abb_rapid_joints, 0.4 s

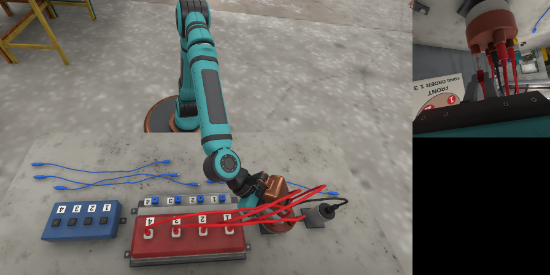R joints 15 9 102 76 45 -96, 875 -64 159, 77 50 -41, -55 84 0, 14. Base. Camera 892 -355 720, -50 32 -81, 44 89 8
MoveAbsJ [15.2,8.6,101.6,76.1,44.5,-95.5], vmax, fine, tool0;
g_MoveTo 13.6;
Set_base [0.0,0.0,0.0];

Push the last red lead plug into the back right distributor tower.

MoveAbsJ [15.2,8.9,102.4,76.5,44.3,-96.4], vmax, fine, tool0;
g_MoveTo 0.0;
Set_base [0.2,0.0,0.0];
